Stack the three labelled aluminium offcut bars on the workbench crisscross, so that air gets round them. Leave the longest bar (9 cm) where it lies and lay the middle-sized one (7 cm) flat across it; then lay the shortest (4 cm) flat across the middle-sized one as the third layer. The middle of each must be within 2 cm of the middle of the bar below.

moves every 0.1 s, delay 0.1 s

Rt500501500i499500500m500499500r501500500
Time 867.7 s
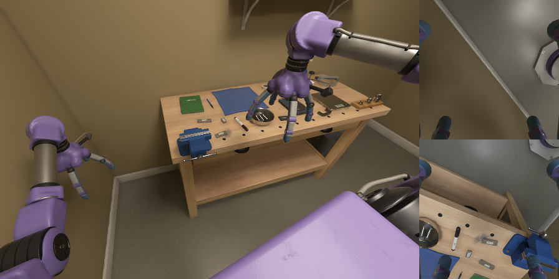C544 R565596379500600500400500503195t500390679i609500679m500609679r391500679 L362661359500600500589500545196t500610679i610500679m500390679r390500679

R499502504500500502500t500505500i495500500m500495500r505500500
R498506509499500506500t500506500i494500500m500494500r506500500
R497511516498500511500t500511500i489500500m500489500r511500500
R495515522497501516500t500510500i489500500m500489500r511500500
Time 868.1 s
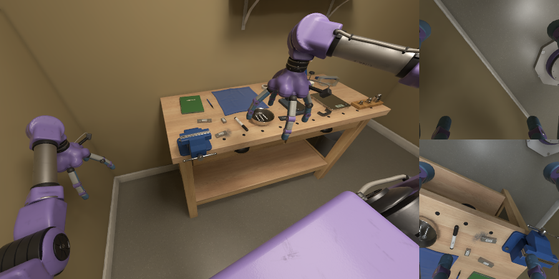C544 R564598382491600498400492504185t500398679i602500679m500602679r398500679 L362661359500600500589500545196t500610679i610500679m500390679r390500679

R495516523498501516500t500508500i489500500m500489500r511500500
R495514521499502513500t500506500i489500500m500489500r511500500
R495512519500502511500t500505500i489500500m500489500r511500500
R495512520500502511500t500506500i489500500m500489500r511500500
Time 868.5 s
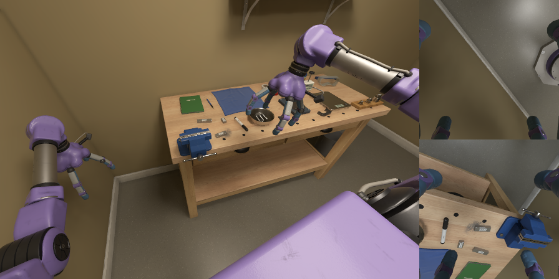C544 R561604391471596496404472506161t500408679i588500679m500588679r412500679 L362661359500600500589500545196t500610679i610500679m500390679r390500679

R494517526499503513500t500507500i489500500m500489500r511500500
R493521531498504515500t500508500i489500500m500489500r511500500
R492524532497505515500t500508500i489500500m500489500r511500500
R491525531496505514500t500509500i489500500m500489500r511500500
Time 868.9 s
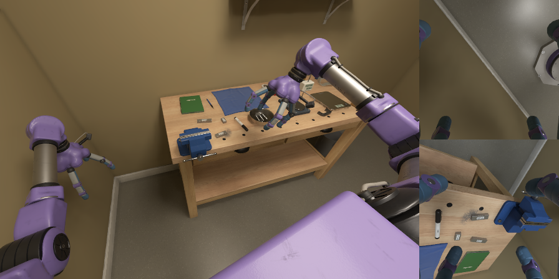C544 R558612403452587495413453512139t500417679i575500679m500575679r425500679 L362661359500600500589500545196t500610679i610500679m500390679r390500679

R488526529495505512500t500509500i488500500m500488500r512500500
R486526528494505510500t500509500i488500500m500488500r512500500
R483525525493504506500t500509500i488500500m500488500r512500500
R480525524492503502500t500511500i488500500m500488500r512500500
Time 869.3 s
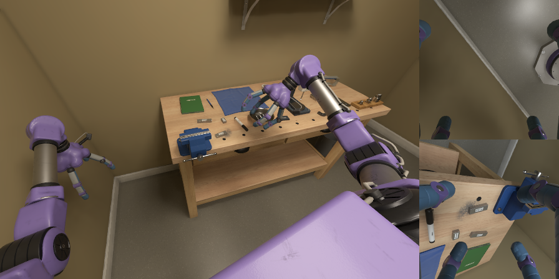C544 R552622414438578490422441522114t500428679i561500679m500561679r439500679 L362661359500600500589500545196t500610679i610500679m500390679r390500679

R476525523492502497500t500512500i487500500m500487500r513500500
R474524522492501493500t500512500i487500500m500487500r513500500
R473522521492501490500t500512500i487500500m500487500r513500500
R473519519493501488500t500513500i487500500m500487500r513500500
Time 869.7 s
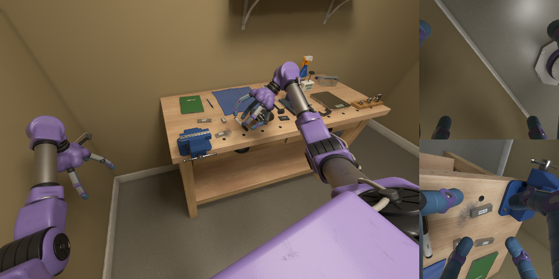C544 R541633423443580480419450530084t500443679i547500679m500547679r453500679 L362661359500600500589500545196t500610679i610500679m500390679r390500679

R477513513495500487500t500513499i494500499m500494499r506500499
R483507508497500489500t500513499i495500499m500495499r505500499
R492503505499501493500t500503499i497500499m500497499r503500499
Rt500505498i487500496m500487496r513500496
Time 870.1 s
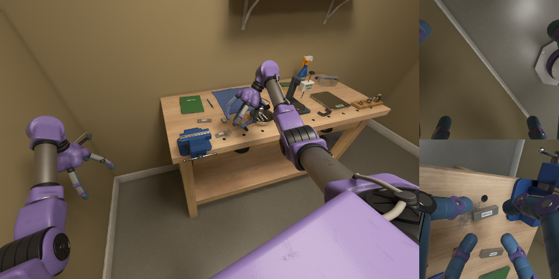C544 R534637427454585475413463533062t500457678i539500679m500539679r461500679 L362661359500600500589500545196t500610679i610500679m500390679r390500679

Rt500504500i499500500m500499500r501500500
Rt500503501
R500500500500500500500t500502501
R499501500t500501499i498500499m500498499r502500499
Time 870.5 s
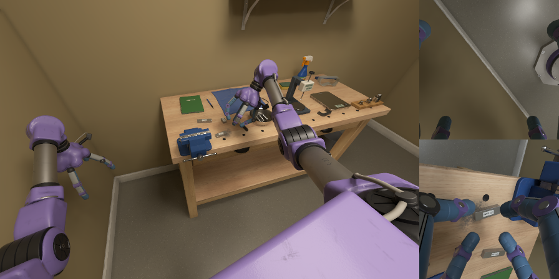C544 R534637427455586476413464533057t500460679i537500678m500537678r463500678 L362661359500600500589500545196t500610679i610500679m500390679r390500679

R492504500t500510496i485500494m500485494r515500494
R482507500t500503499i497500499m500497499r503500499
R471512500t500507498i492500497m500492497r508500497
R463516500t500496503i510500504m500510504r490500504
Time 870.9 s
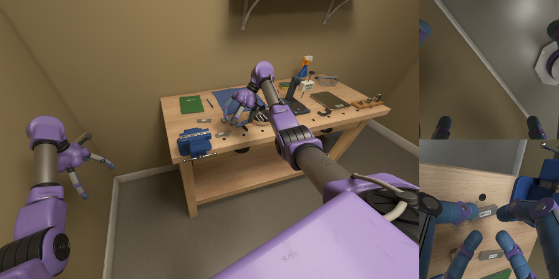C544 R527640427455586475413464533044t500466676i529500676m500529676r471500676 L362661359500600500589500545196t500610679i610500679m500390679r390500679

R460521500500501500500
R464524500
R477527500
R491528500
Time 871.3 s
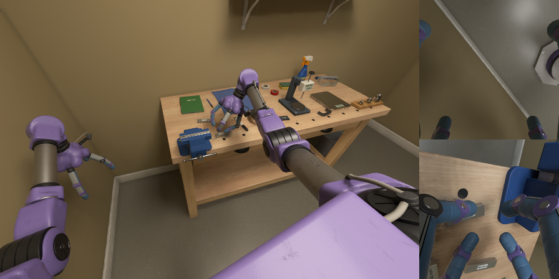C544 R513650427455586475413464534055t500463679i537500679m500537679r463500679 L362661359500600500589500545196t500610679i610500679m500390679r390500679

R499524501
R501517501
R500508500
hold
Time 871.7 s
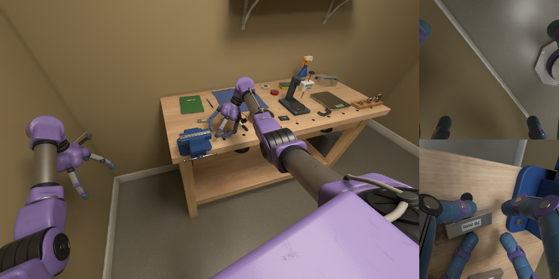C544 R513657427455586475413464534054t500464678i537500679m500537679r463500679 L362661359500600500589500545196t500610679i610500679m500390679r390500679

hold
R501503500t500504500i495500500m500495500r505500500
R502503501t500510500i489500500m500489500r511500500
R503504502t500501500i496500499m500496499r504500499
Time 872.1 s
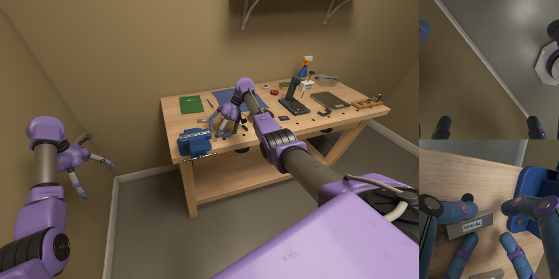C544 R513657427455586476413464534046t500468678i534500679m500534679r467500679 L362661359500600500589500545196t500610679i610500679m500390679r390500679

R503503501t500503499i493500497m500493497r506500497
Rt500502499i494500497m500494497r506500497
Rt500503500r506500499
hold
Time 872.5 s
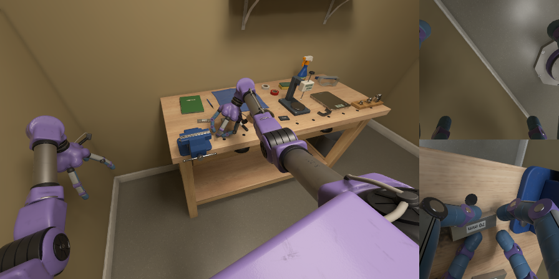C544 R514658427455586476413464534034t500473677i526500676m500526676r472501677 L362661359500600500589500545196t500610679i610500679m500390679r390500679

Rr503499499
Rr503498499
R500495501
R500485501
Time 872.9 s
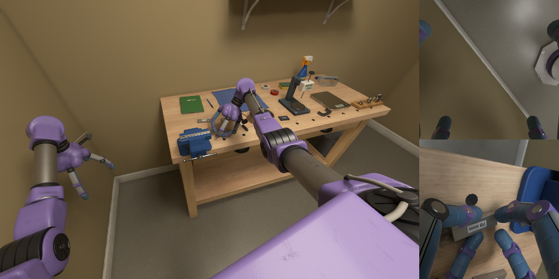C544 R514657427455586476413464534033t500472678i525500676m500525676r473501678 L362661359500600500589500545196t500610679i610500679m500390679r390500679

R498477503500504500500
R496478506500511500500
R495485509500516500500
R494493510500519501500
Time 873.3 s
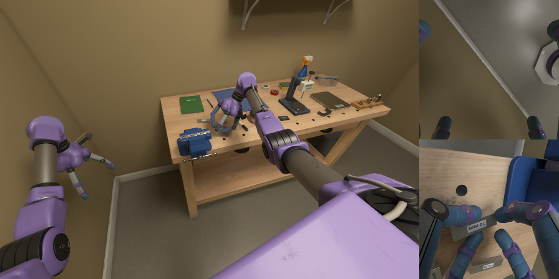C544 R512649430452586482418464545033t500472678i525500676m500525676r473501678 L362661359500600500589500545196t500610679i610500679m500390679r390500679

R492498510500520501500
R492499511500520500500
R492498511500520500500
R493499511500520501500
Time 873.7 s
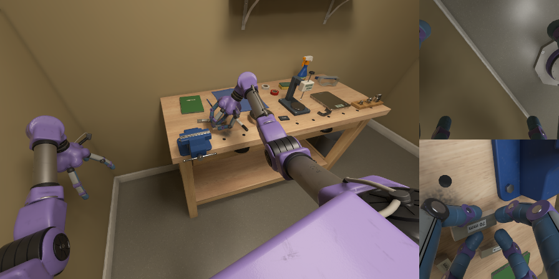C544 R509648435449586497435464567033t500472678i525500676m500525676r473501678 L362661359500600500589500545196t500610679i610500679m500390679r390500679

R493499511501519501500
R493499511501519500500t500502499r503497499
R492498510500520500500
R492499510500520500500
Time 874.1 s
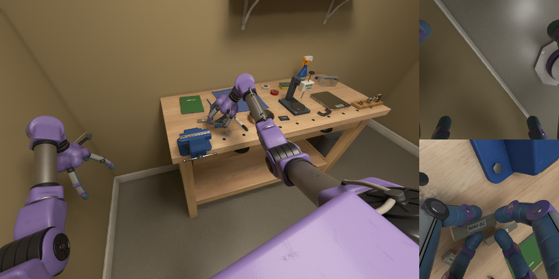C544 R506648440450586511457464583033t500472678i525500676m500525676r473500678 L362661359500600500589500545196t500610679i610500679m500390679r390500679

R492499511501520500500
R493499511501520500500
R493499510500520500500
R492498510500520500500
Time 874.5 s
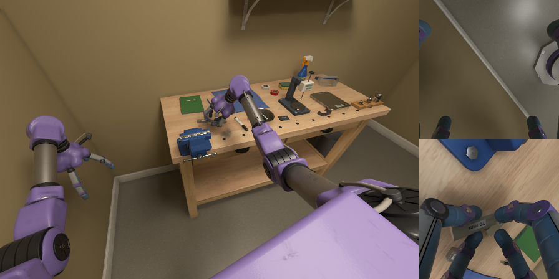C544 R503648445456586525483464592033t500472678i525500676m500525676r473500678 L362661359500600500589500545196t500610679i610500679m500390679r390500679

R492499510501520500500
R493499510501520500500
R493499510501520500500
R493498510500520500500
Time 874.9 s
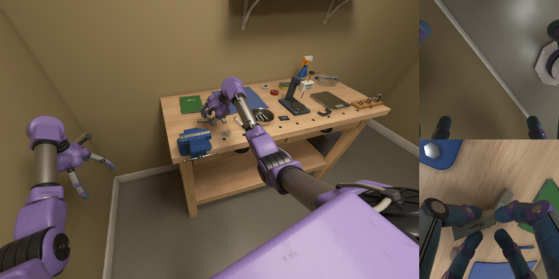C544 R500647450465586537510464593033t500472678i525500676m500525676r473500678 L362661359500600500589500545196t500610679i610500679m500390679r390500679

R493498510500520500500
R493499510501520500500
R493499510501520499500
R493499510500519499500
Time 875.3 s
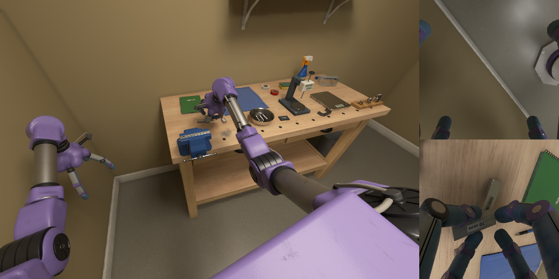C544 R498647455477586546537464586033t500472678i525500676m500524676r473500678 L362661359500600500589500545196t500610679i610500679m500390679r390500679

R493499511500520500500
R493498511501520500500
R492498510501520499500
R493498510500520499500
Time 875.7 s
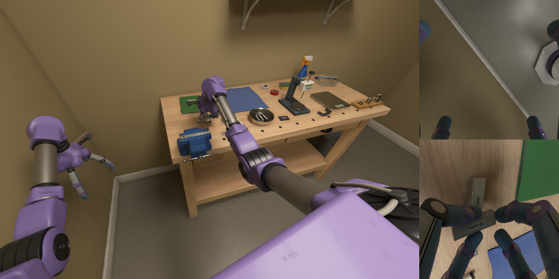C544 R495646460491586551560464572033t500472678i525500676m500524676r473500678 L362661359500600500589500545196t500610679i610500679m500390679r390500679

R493499510500520500500
R493499510500519500500
R494502508500515499500
R496506505501510499500
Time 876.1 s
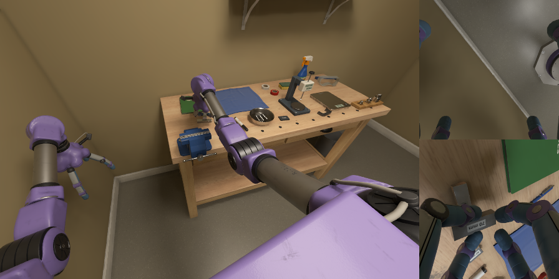C544 R493646464505586551576464553033t500472678i525500676m500524676r473500678 L362661359500600500589500545196t500610679i610500679m500390679r390500679

R499508502
R499504500500501500500
hold
hold
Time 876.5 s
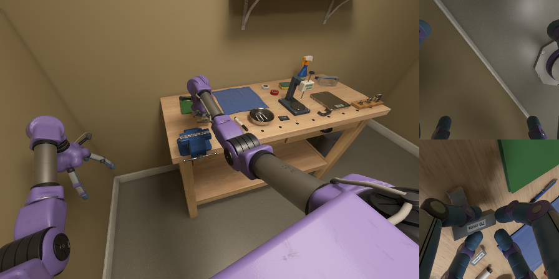C544 R493648464508586551578464550033t500472678i525500676m500524676r473500678 L362661359500600500589500545196t500610679i610500679m500390679r390500679

hold
R500508500
R500516499
R500517499
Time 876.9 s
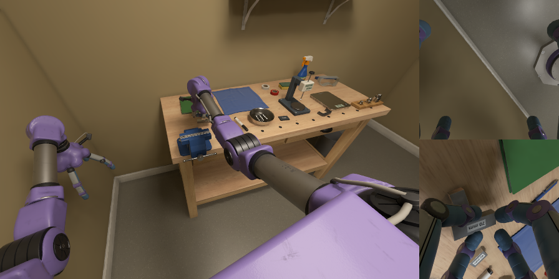C544 R493651464507586551578464550033t500472678i525500676m500524676r473500678 L362661359500600500589500545196t500610679i610500679m500390679r390500679

R500512499r502498499
R500505500t500501500r501499500
R501501501t500499500i501500500m500501500r499500500
R501497503t500496500i504500500m500504500r497500500
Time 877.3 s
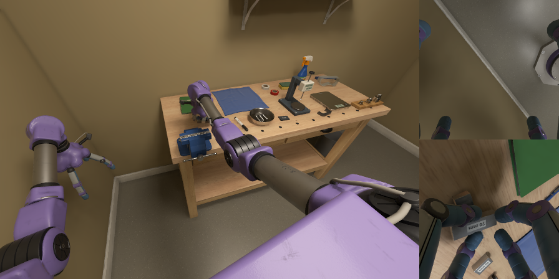C544 R493654464507586551578463550033t500472678i525500676m500525676r472500678 L362661359500600500589500545196t500610679i610500679m500390679r390500679

R501496504t500494500i506500500m500506500r495500500
R500496503t500492500i509500501m500509501r491500500
Rt500494501i508500503m500509503
Ri507500503
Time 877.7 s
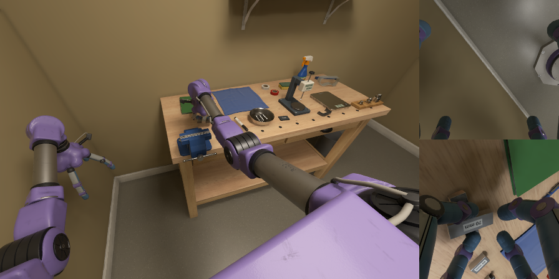C544 R493653465507586551578463550049t500464678i533500677m500533677r464500678 L362661359500600500589500545196t500610679i610500679m500390679r390500679

Rm500504502r498500501
Ri503500501m500502501
R500495500m500502500
R501486500
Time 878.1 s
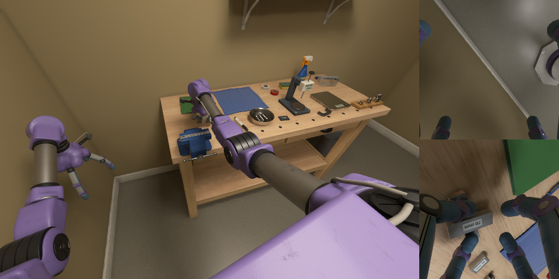C544 R493652465507586551578464550054t500463679i537500679m500537679r462500679 L362661359500600500589500545196t500610679i610500679m500390679r390500679

R510482501501497500500m500501500
R524485503501491500500
R537491504501485500500
R544495505502483501500
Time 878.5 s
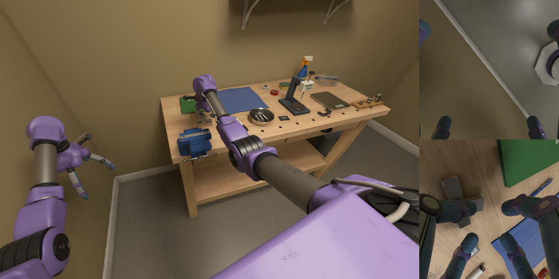C544 R501646466501585553572463559055t500463679i537500679m500538679r462500679 L362661359500600500589500545196t500610679i610500679m500390679r390500679

R546498505502482501500
R547499506502481501500
R545498506503482500500
R543499505502483500500
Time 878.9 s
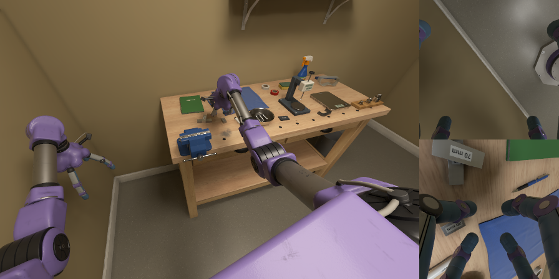C544 R520645469487583554555460574055t500463679i537500679m500538679r462500679 L362661359500600500589500545196t500610679i610500679m500390679r390500679

R535499504502486501500
R526499504501490501500
R515500502500494501500
R506500501
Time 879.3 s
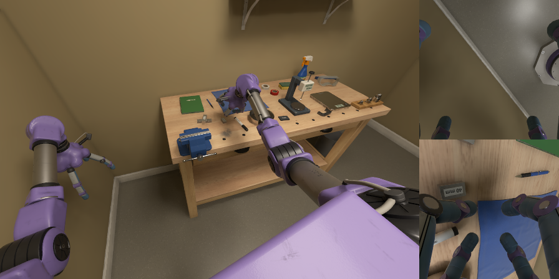C544 R531644470478582553543460581055t500463679i537500679m500538679r462500679 L362661359500600500589500545196t500610679i610500679m500390679r390500679

hold
hold
R494504497501500500500
R487507493502501500500
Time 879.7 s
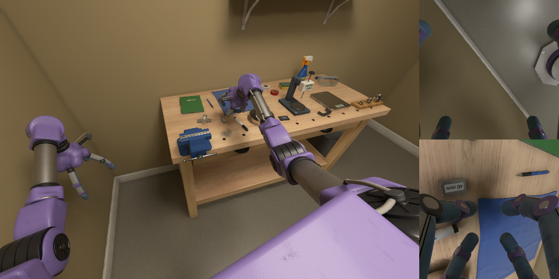C544 R530645470477582553542459581055t500463679i537500679m500538679r462500679 L362661359500600500589500545196t500610679i610500679m500390679r390500679

R479512488503501501500
R476515486504501501500
R482519489503501501500
R490520495
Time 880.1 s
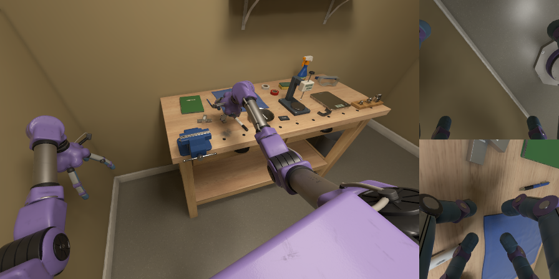C544 R522651465477579557544456578055t500463679i537500679m500538679r462500679 L362661359500600500589500545196t500610679i610500679m500390679r390500679

R497518499
R499514499
R500508500
hold
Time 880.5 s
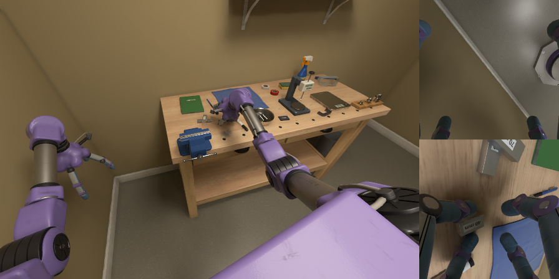C544 R521656464477579557544456578054t500464678i537500679m500538679r462500679 L362661359500600500589500545196t500610679i610500679m500390679r390500679

Rt500498501
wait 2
R501503499t500503501i495500500m500495500r506500500
R501504498t500509501i489500500m500489500r512500500
R502505497t500501500i496500499m500496499r504500499
R502504498t500503499i492500497m500493498r507500497
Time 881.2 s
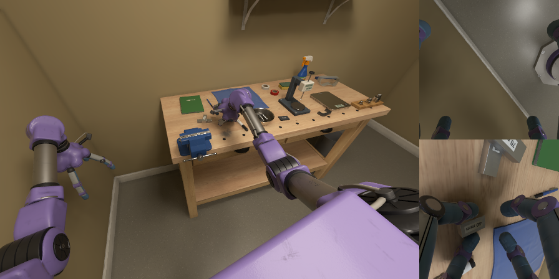C544 R521657464477579557544457578042t500470679i531500679m500532679r469500679 L362661359500600500589500545196t500610679i610500679m500390679r390500679

R502503499t500503499i493500497m500493498r507500497
hold
Rm500496499r505499499
hold
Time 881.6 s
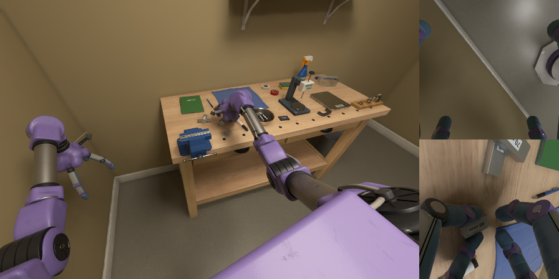C544 R521658463477579557544456578032t500474677i524500676m500525677r473502678 L362661359500600500589500545196t500610679i610500679m500390679r390500679

Ri499500500
R500496500r504497499
R500486500
R496478500501496500500r503497499
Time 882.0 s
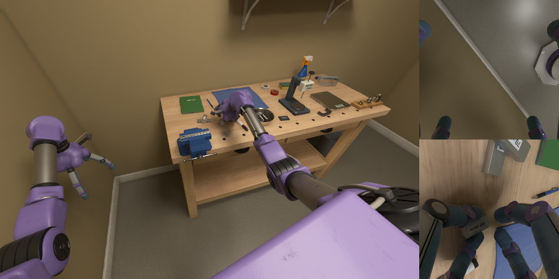C544 R521657463477579557544457578032t500473678i523500676m500524676r473502678 L362661359500600500589500545196t500610679i610500679m500390679r390500679

R488475500501490501500i501500501m500501501
R482481499501485501500r502497499
R478487499501483501500
R477493499501481501500
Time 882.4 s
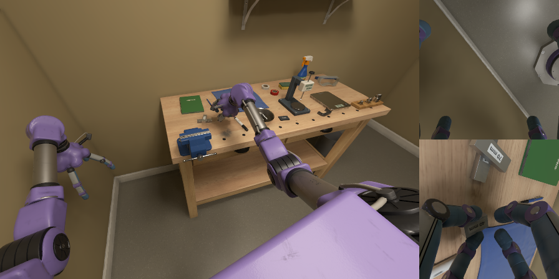C544 R516648463468578554532455584033t500473678i524500677m500525677r473501678 L362661359500600500589500545196t500610679i610500679m500390679r390500679

R476493500502481502500
R477494499501481502500t500502499m500499499r504498498
R477494499501481502500t500503499i498500499m500498499r505498498
R476494500501480502500
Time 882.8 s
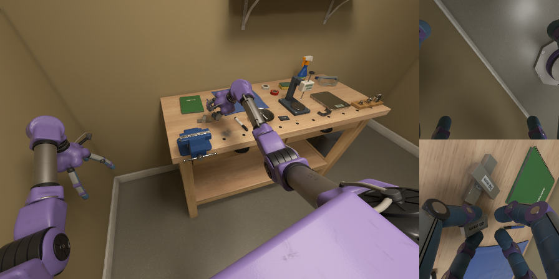C544 R505645462452576544509454588032t500473678i524500677m500525677r473501678 L362661359500600500589500545196t500610679i610500679m500390679r390500679

R476495499501481502500r505497498
R477494499501481501500
R479494500501482501500
R482497500501486501500
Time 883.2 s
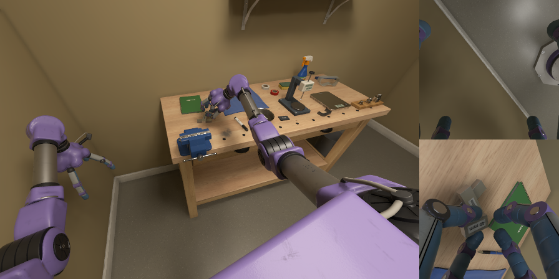C544 R495643462440574530485452587031t500473678i523500676m500523676r473501678 L362661359500600500589500545196t500610679i610500679m500390679r390500679

R488504500500491501500
R495507499500495501500r503497499
R499504500t500504498
hold
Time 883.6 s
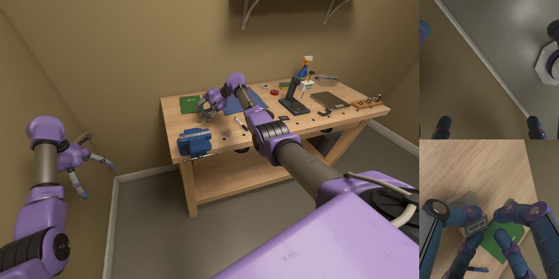C544 R490644461435573523475452584031t500473678i522500676m500523676r473501678 L362661359500600500589500545196t500610679i610500679m500390679r390500679

Rt500503499i501500501m500501501r503497499
hold
R500501500
R501508500
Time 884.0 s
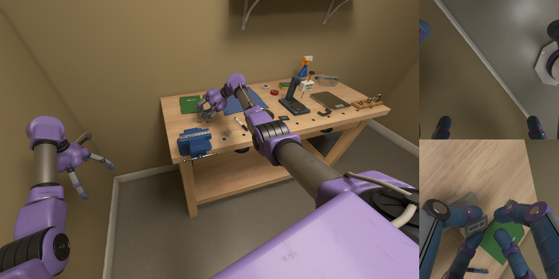C544 R490644461436573523475451584032t500473678i523500677m500524677r473501679 L362661359500600500589500545196t500610679i610500679m500390679r390500679

R501514500
R501515499
R500511500t500502499r503498499
R499506500t500501500r501499500
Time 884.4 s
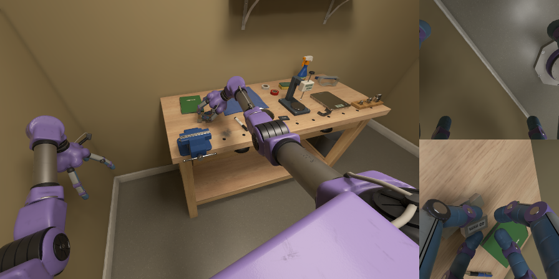C544 R491649461436573523475451584032t500473678i524500677m500525677r473501679 L362661359500600500589500545196t500610679i610500679m500390679r390500679

R498500501t500499500i501500500m500501500r499500500
R498497501t500497500i504500500m500504500r497500500
R498495501t500495500i506500500m500506500r495500500
Rt500489500i511500501m500511501r490499500
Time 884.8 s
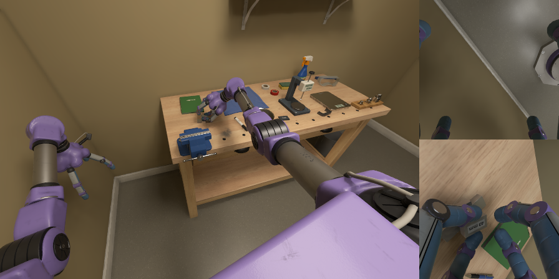C544 R490649461436573523475451584036t500471678i525500677m500526677r470501679 L362661359500600500589500545196t500610679i610500679m500390679r390500679

R499499500t500492500i510500501r492499500
Ri508500501m500507501r495499500
hold
Ri502500501
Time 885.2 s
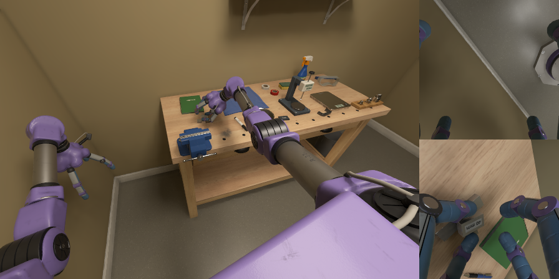C544 R490649461436573523475451584054t500462678i536500678m500536678r462500679 L362661359500600500589500545196t500610679i610500679m500390679r390500679

R500495500
R500486500m500501500
R501475497t500491500i509500500m500510500r491500500
R502466493
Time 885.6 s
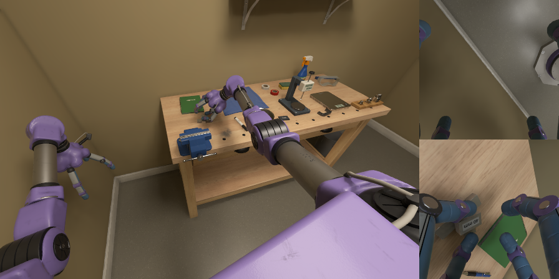C544 R490645461436573523475451584055t500462678i537500679m500537679r462500679 L362661359500600500589500545196t500610679i610500679m500390679r390500679

R504462487t500489500i511500500m500511500r489500500
R505463483t500483500i518500500m500518500r482500500
R506466481t500490500i511500500m500510500r489500500
R505468482t500483500i519500500m500518500r482500500
